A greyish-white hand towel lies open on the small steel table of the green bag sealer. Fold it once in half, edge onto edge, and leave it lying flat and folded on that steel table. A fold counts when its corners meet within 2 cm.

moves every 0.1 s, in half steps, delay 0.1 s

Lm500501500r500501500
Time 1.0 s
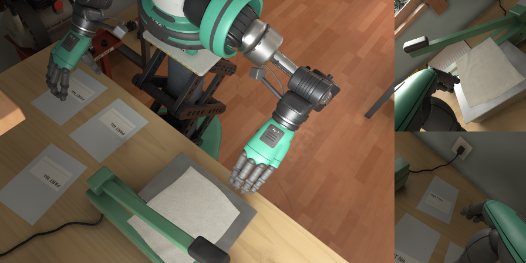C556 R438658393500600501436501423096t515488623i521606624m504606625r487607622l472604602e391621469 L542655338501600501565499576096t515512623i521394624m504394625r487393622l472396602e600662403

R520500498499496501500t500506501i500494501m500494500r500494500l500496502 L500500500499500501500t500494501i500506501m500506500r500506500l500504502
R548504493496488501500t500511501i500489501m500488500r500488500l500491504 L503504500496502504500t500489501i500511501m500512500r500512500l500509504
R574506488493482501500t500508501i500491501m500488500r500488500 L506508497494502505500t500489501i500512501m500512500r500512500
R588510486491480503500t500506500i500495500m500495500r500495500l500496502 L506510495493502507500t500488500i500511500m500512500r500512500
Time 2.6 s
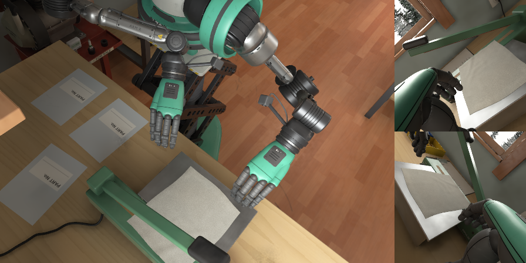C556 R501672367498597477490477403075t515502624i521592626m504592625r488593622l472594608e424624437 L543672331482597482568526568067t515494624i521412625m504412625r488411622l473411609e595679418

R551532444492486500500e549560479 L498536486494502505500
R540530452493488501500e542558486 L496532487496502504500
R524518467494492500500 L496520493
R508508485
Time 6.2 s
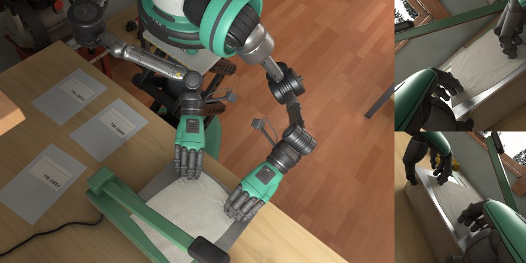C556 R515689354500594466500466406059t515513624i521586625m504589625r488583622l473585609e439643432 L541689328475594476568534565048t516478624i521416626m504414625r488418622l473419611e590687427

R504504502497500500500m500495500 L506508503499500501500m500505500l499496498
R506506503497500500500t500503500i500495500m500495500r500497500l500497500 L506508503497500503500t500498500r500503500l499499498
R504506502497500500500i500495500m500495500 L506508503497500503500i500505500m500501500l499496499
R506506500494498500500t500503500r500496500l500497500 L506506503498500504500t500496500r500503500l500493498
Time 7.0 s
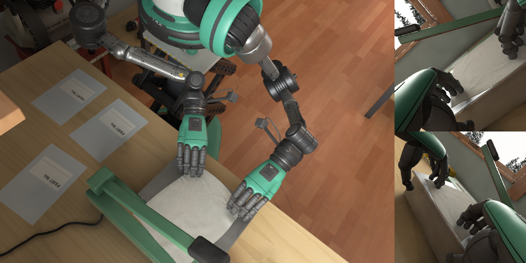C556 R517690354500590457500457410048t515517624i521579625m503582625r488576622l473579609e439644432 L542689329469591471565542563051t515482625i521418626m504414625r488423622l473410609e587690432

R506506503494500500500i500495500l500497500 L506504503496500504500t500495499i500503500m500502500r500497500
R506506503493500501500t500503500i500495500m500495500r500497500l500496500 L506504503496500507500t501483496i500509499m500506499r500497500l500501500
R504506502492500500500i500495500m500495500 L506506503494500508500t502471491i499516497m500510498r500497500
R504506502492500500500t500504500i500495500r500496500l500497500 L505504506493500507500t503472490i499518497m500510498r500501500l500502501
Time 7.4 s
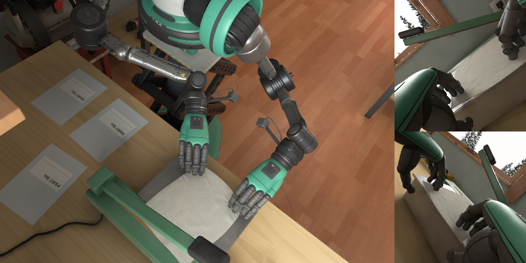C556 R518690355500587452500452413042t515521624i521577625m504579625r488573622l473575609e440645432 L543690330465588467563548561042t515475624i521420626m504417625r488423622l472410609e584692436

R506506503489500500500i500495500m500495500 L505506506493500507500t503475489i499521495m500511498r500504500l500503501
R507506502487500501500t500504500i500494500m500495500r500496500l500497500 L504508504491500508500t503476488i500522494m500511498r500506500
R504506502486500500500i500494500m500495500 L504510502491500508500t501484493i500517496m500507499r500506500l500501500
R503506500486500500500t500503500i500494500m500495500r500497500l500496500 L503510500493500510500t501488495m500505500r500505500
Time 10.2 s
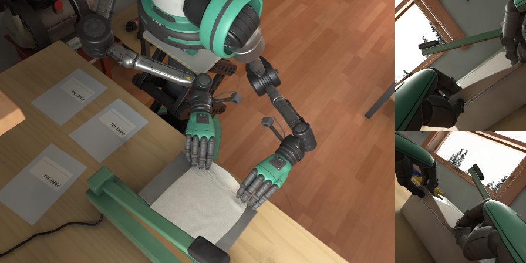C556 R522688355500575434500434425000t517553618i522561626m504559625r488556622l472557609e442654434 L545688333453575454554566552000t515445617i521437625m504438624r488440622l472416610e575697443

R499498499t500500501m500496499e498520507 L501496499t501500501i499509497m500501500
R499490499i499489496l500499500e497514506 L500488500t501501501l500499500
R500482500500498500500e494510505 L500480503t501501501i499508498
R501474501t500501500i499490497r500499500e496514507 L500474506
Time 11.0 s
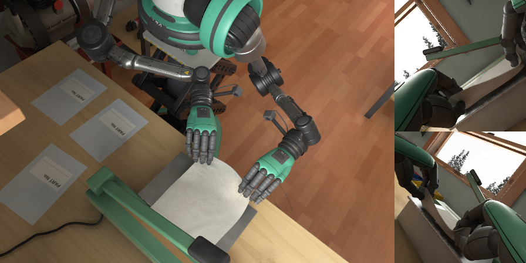C556 R523681356502575434502434425000t516550619i521560626m504557625r488554622l472556609e440662437 L545681334452575454554566552000t515449619i522439625m504438624r488441622l472414610e577696443

L500492503l501499500
hold
hold
R499472501504496499500e497500503 L497472500503500497500l500499500
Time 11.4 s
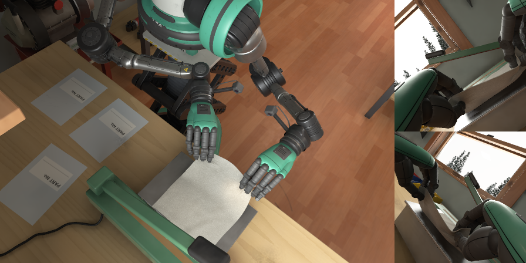C556 R523678355502575434502434425000t516550619i521559626m504557625r488554622l472555609e441664437 L545678335452575455554566552000t515449620i522440625m504439624r488442622l472412610e579695442

R496442504508494500500 L494444503506500495500
R494424505513492502500e489466488 L493428504509500492500l500498499
R496420504514492500500e484436480 L493422504510500490500
R496414504514492500500e484414477 L493416504510500490500
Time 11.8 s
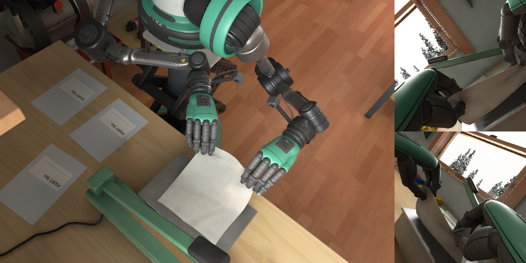C556 R522668356504579439505438421000t516550619i521559626m504557625r488554622l472555609e439660437 L545668336455579458557561555000t515449620i522440625m504439624r488442622l472411609e585691437

R497412506514494500500e488406481 L494414505509500492500
R500414508513494502500e493404487 L497414508509500492500
R505420511513496502500e499406493 L502420514509500492500
R516450523511496500500e504426496 L513452523507500493500
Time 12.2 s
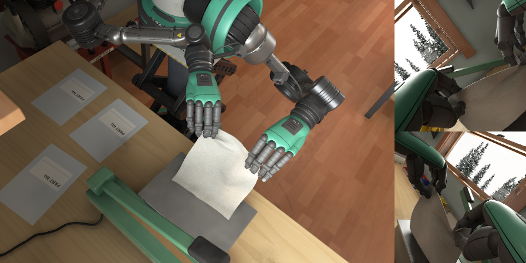C556 R521649358507585447510447416000t516550619i521559626m504557625r488554622l472555609e436641433 L544650337462585464561553559000t515449620i522440625m504439624r488442622l473413610e595681425

R523484528508498500500e507450499 L519486526506500495500
R500508500500500500500e493462504 L500510500500500500500
R471518466492502500500e473458512 L473518465494500505500
R448520444487506498500e471458513 L454518445491500508500
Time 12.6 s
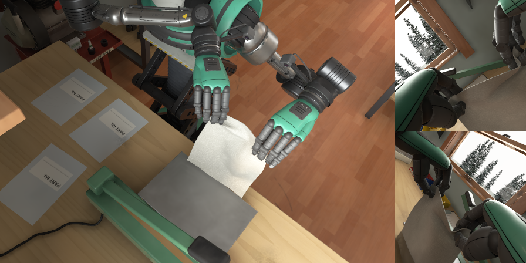C556 R524644361507587452512451413000t516550619i521559626m504557625r488554622l472555609e437628432 L546645340465587467562549561000t515449620i522440625m504439624r488442622l473413610e597677422

R443514439487506498500e473478512 L447514437490500510500
R445516439487508498500e479506506 L447516437488500511500
R450524440484510498500 L451524439488500511500
R451536445483510499500 L454536442488500511500
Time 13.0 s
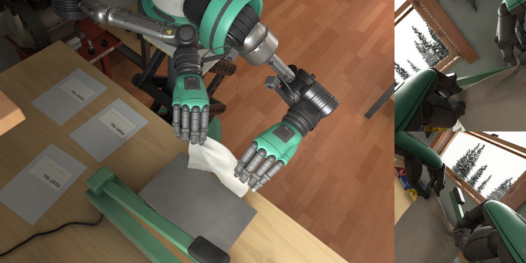C556 R512648348505582444507443418000t516550619i521559626m504557625r488554622l472555609e431623435 L535649328459582461559557558000t515449620i522440625m504439624r488442622l473413610e596677417

R455544449484508501500t500501500e492550500 L455546446488500511500
R462552456486506500500e494568500 L462552453490498510500
R469554466489504500500e497568500 L470552462490498510500
R477550475492504500500e500562503 L478550474491500508500
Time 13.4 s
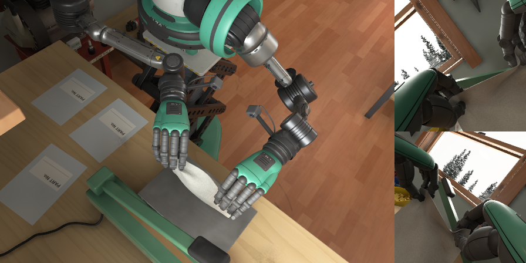C556 R503657336502575434502434425000t516550619i521559626m504557625r488554622l472555609e430634434 L525658316453576455554565553000t515449620i522440625m504439624r488442622l473413610e593680414

R484538482492504500500e504554504 L484540482494500505500
R492522491e504534504 L492524491
hold
hold
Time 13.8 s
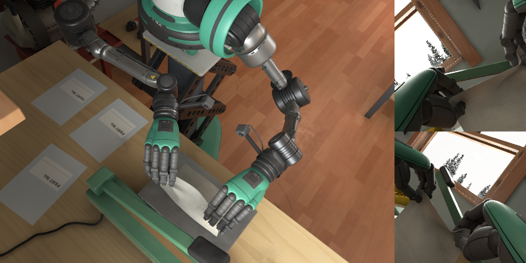C556 R499665332501572430500430428000t516549620i521559626m504557624r488554622l472555609e430645435 L522666311450572452551569551000t515449620i522440625m504439624r488442622l473413610e590683415

hold
hold
hold
R500514500e503522503 L499506501497500500500
R501528501e505540506 L498516504496500501500
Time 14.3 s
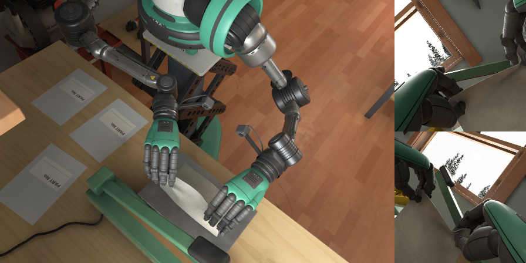C556 R499665332500572430500430428000t516549620i521559626m504557624r488554622l472555609e430645435 L522666311450572452551570550000t515449620i522440625m504439624r488442622l473413610e590683415

R505534509e505538506 L504524510
R514532517 L511528517
R520530525e508532506 L520528525
R526528531e511542509 L526528531
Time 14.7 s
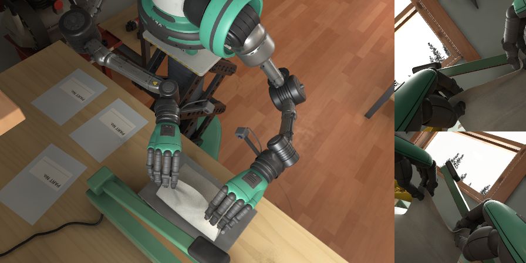C556 R501673334500572430500430428000t516549620i521559626m504557624r488554622l472555609e431652436 L523672314449571451551571549000t515449620i522440625m504439624r488442622l473413610e589686420

R529524534e511538509 L529526534
R529524534e514538509 L530524535
R526522531e515540510 L527522532
R523520528e514534512 L523522528501500499500
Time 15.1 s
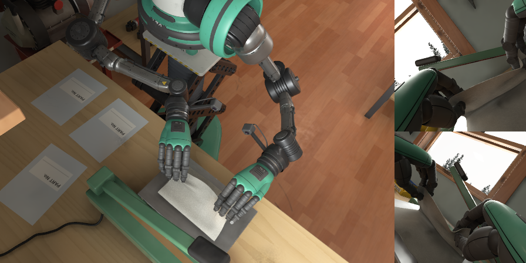C556 R507678341501572430500430428000t516549620i521559626m504557624r488554622l472555609e433661438 L529677321449570451551571549000t515449620i522440625m504439624r488442622l473413610e588689430

R519518523e514532512 L518520522
R515518519e515534513 L515518519
R511518515e512528510 L512518516500500500500
R508514512 L509514513
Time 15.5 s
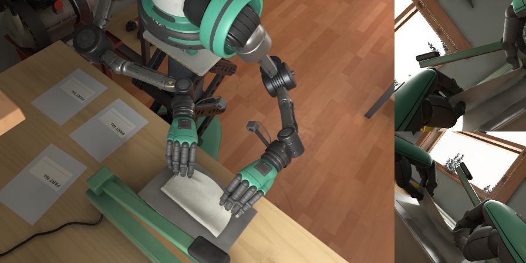C556 R511682346501572430500430428000t516549620i521559626m504557624r488554622l472555609e436669441 L533681326449571451551571549000t515449620i522440625m504439624r488442622l473413610e586690437

R507508507
L503502503
R500500500
hold
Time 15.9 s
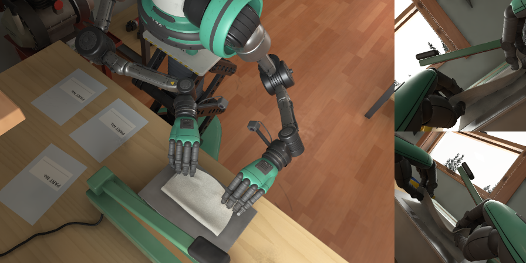C556 R512684347501572430500430428000t516549620i521559626m504557624r488554622l472555609e437671442 L534683327449571451551571549000t515449620i522440625m504439624r488442622l473412610e585691440

hold
R500496497 L497494497
R500492494i499492497 L496492496
R499490493t500497502i499494498m500500499r500502500l500502500 L495492494t501503501i499505498l499504501
R499492493t500490504i500498499m500502500r500505500l500506500 L495492494t501512503i499501499m500500501r500497500l500515501
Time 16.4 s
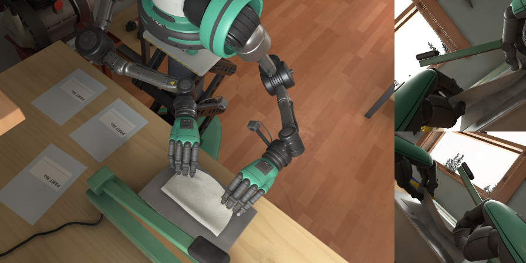C556 R512683347501572430500430428000t516549620i521559626m504557624r488554622l472555609e437670442 L534682327449571451551571549000t515449620i522440625m504439624r488442622l473412610e585691439

R500494497t499480505i500506500m500508501r500511500l500511500 L497492497t500521504i500495500m500496501r500495500l501515500
R503494503t500480503i500508500m500509501r500509499l500508500 L501494501t501520504r500493500l500512499
R505496517t500487501r500507500l500507500 L514496509t500513502
R509496533t500495500i500503500m500502500 L529498517t500505500l500504499
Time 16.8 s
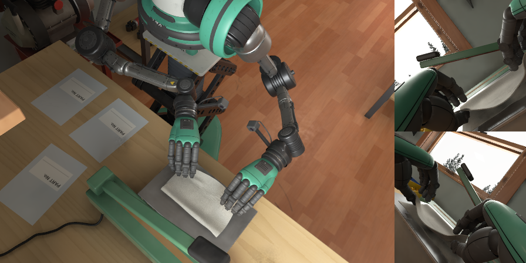C556 R512682346501572430500430428015t515533624i521563625m504563625r488563622l472564609e438670441 L533681326449571451551571549016t515467624i521437625m504436625r488437622l473428610e586690438

R513494549 L542492527t500501500
R512484557t500498500i500502500m500502500r500503500l500503500e498528518 L551484534t500502500i500498500m500497500r500497500l500500499
R502462558504498502500t500495500i500506500m500506500r500507500l500507500e491520517 L553462536503500497500t500506500i500494500m500494500r500493500l500494500
R490440553508494500500t500495500i500505500e474496505 L548440534506500495500m500494500
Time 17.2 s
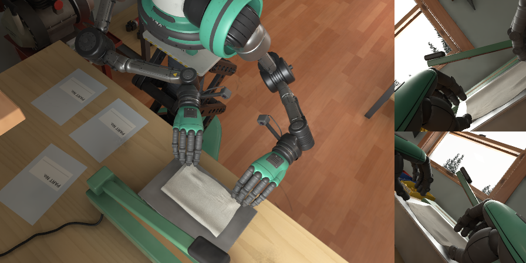C556 R514680355501571430500430429023t515528624i521566625m504566625r488566622l472568609e436673444 L542679331449571451551571549023t515472624i521435625m504435625r488434622l473432609e585690444

R479428542514488500500r500504500e455458490 L542428524509500489500l500496500
R472426532518484502500e441428481 L535426514512500486500
R474430525517486501500e444414481 L525432504513502488500
R480444519514488500500e452420487 L516446496510502490500
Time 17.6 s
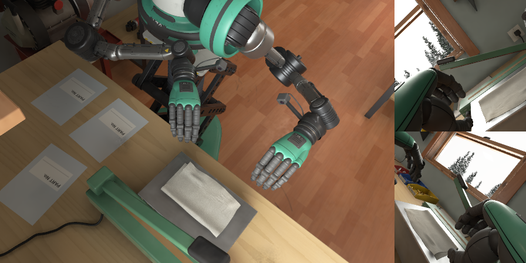C556 R510666365505578437507437423033t515523624i521571625m504571625r487572622l472574609e428666443 L552665337455577455556564554034t515478624i521429625m504429625r488428622l472426609e594682443

R488468511e472448493 L509470495504500496500
R496488504503498500500 L503490500
R500498500
L500500500
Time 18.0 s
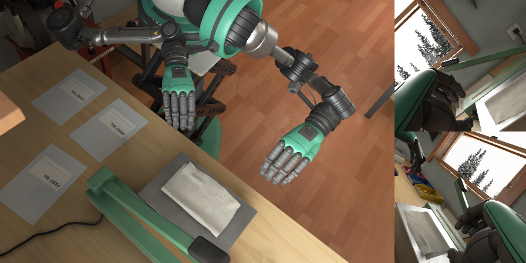C556 R508659368508582443511442419033t515523624i521571625m504571625r487572622l472574609e421655441 L554658336458581459558558556034t515478624i521429625m504429625r488428622l472426609e599676439

hold
hold
hold
hold
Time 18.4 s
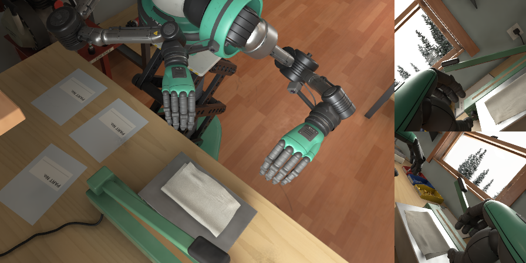C556 R508659368508582443511442419033t515523624i521571625m504571625r487572622l472574609e421655441 L554658336458581459558559556034t515478624i521429625m504429625r488428622l472426609e599677439

hold
hold
hold
hold
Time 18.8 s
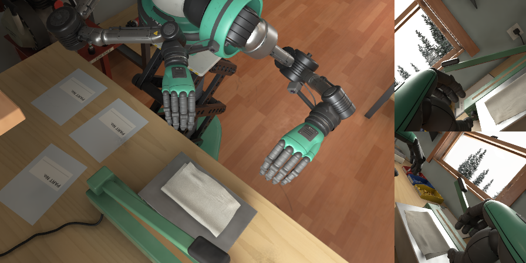C556 R508659368508582443511442419033t515523624i521571625m504571625r487572622l472574609e421655441 L554658336458581459558559556034t515478624i521429625m504429625r488428622l472426609e599677439

hold
hold
hold
hold
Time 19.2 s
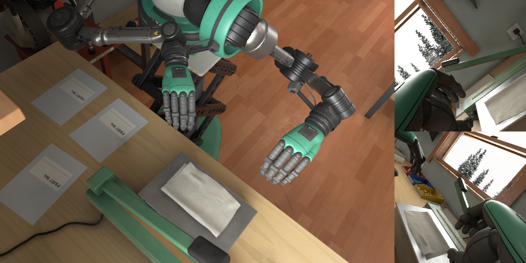C556 R508659368508582443511442419033t515523624i521571625m504571625r487572622l472574609e421655441 L554658336458581459558559556034t515478624i521429625m504429625r488428622l472426609e598677439

done
